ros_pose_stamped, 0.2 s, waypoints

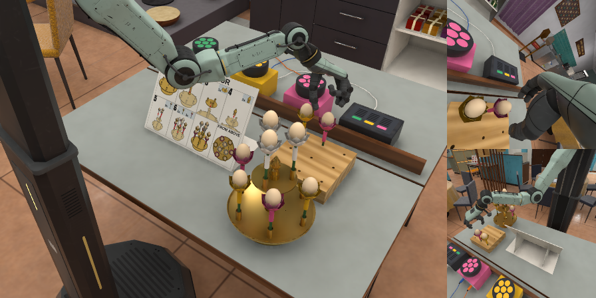R 673 -377 247, -15 -26 -95, 89 -46 -1, 66, tips 19 14 149, 31 98 150, 8 98 150, -13 49 79. Base. Camera -371 -978 1060, 52 54 -66, 72 -69 0
pose: {position: {x: 0.6732, y: -0.3773, z: 0.2471}, orientation: {x: 0.844, y: 0.513, z: -0.132, w: 0.076}}
gripper: {position: 0.0656}
thumb: {thumb_x: 0.0190, thumb_y: 0.0136, thumb_z: 0.1488}
index: {index_x: 0.0309, index_y: 0.0981, index_z: 0.1501}
middle: {middle_x: 0.0081, middle_y: 0.0985, middle_z: 0.1497}
ring: {ring_x: -0.0135, ring_y: 0.0490, ring_z: 0.0793}
base: {forward: 0.0000, left: 0.0000, turn_left: 0.000}

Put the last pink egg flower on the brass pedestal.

pose: {position: {x: 0.6876, y: -0.3788, z: 0.2220}, orientation: {x: 0.833, y: 0.531, z: -0.134, w: 0.084}}
gripper: {position: 0.0658}
thumb: {thumb_x: 0.0192, thumb_y: 0.0133, thumb_z: 0.1488}
middle: {middle_x: 0.0080, middle_y: 0.0985, middle_z: 0.1496}
ring: {ring_x: -0.0135, ring_y: 0.0489, ring_z: 0.0794}
